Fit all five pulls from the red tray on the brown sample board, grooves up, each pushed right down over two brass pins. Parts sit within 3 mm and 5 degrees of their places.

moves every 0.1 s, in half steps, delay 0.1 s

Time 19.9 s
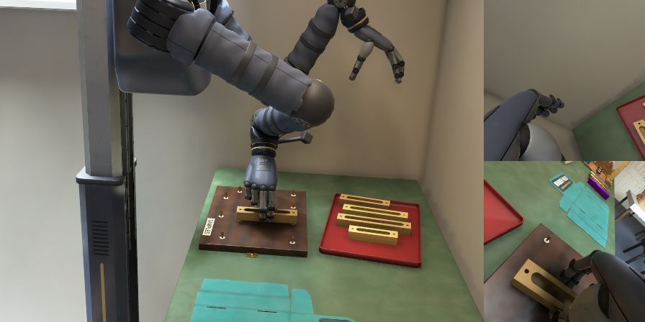C521 R519661591500600500493500400029t515524624i523568625m506567625r490542556l478542551e535581549 L589589651500600500400500509096t515512623i521394624m504394625r487393622l472396602e524605673

R500510500
R498512500
R498512500
R500508500
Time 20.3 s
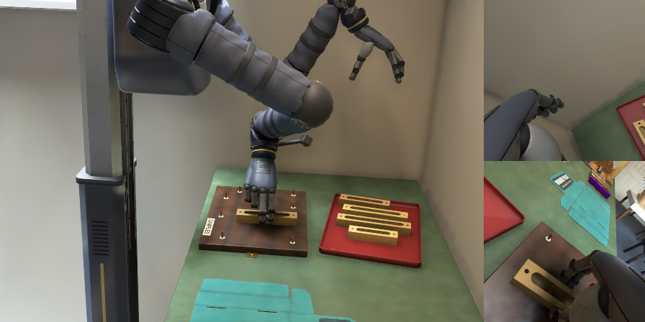C521 R519663591500600500493500400029t515524624i523568625m506567625r490542556l478542551e534581549 L589589651500600500400500509096t515512623i521394624m504394625r487393622l472396602e524605673

R500504500t500515497i499494499m500492498
R500502500t500505499i500498499m500497499
R500500500t500499500i500501500m500501500
Rt500498500i500502500m500502500
Rt500497500i500503500m500503500
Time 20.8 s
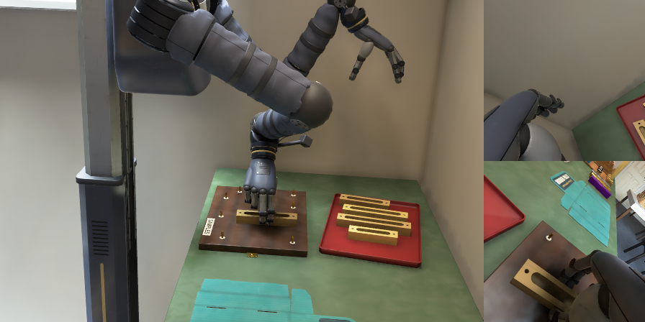C521 R519663591500600500493500400032t515522624i523569625m507569625r490542556l478542551e534582550 L589589651500600500400500509096t515512623i521394624m504394625r487393622l472396602e524605673

Rt500497500i500503500m500503500
hold
R498494500t500499500i500502500m500503500r500498503l500499501
R500470500i500502500r500498506l501497503
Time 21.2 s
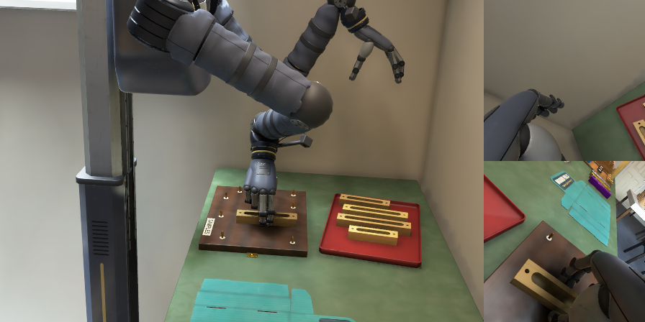C521 R519663591500600500493500400038t515519624i523572625m507572625r490542556l478542551e534582550 L589589651500600500400500509096t515512623i521394624m504394625r487393622l472396602e524605673

R504446502500504500500r500498506l501498506
R518436509500518500500r500500503l501499504
R533442517500532500500r500500502l500500502e518464497
R539460520500546500500r500500502l500500502e516464503
